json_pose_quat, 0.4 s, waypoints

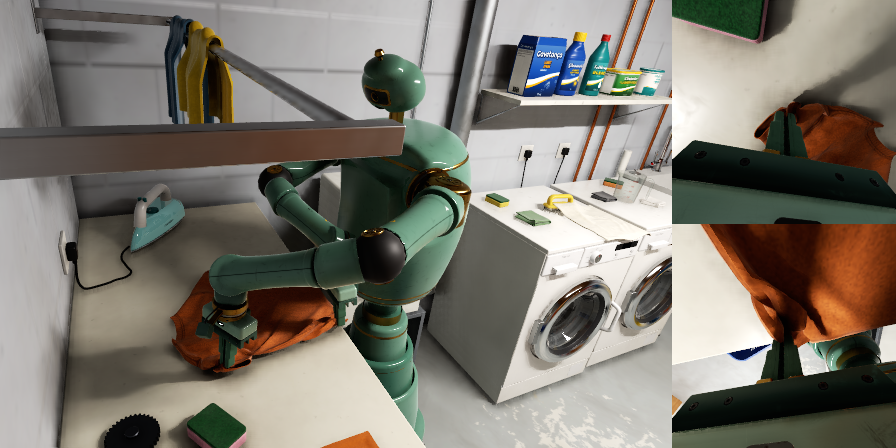R 249 179 936, -10 6 -99, -4 -100 -5, 4. L 540 240 950, 6 0 -100, 52 -86 3, 3. Base. Camera 686 967 1638, -41 -80 -44, -91 41 9
{"right": {"position": [0.249, 0.179, 0.936], "rotation": [0.027, -0.998, 0.019, 0.051], "gripper": 0.004}, "left": {"position": [0.540, 0.240, 0.950], "rotation": [0.008, 0.963, 0.268, 0.031], "gripper": 0.003}, "base": [0.000, 0.000, 0.000]}

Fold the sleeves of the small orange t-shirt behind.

{"right": {"position": [0.247, 0.178, 0.941], "rotation": [0.043, -0.997, 0.022, 0.053], "gripper": 0.001}, "left": {"position": [0.551, 0.234, 0.960], "rotation": [0.009, 0.967, 0.253, 0.033]}}
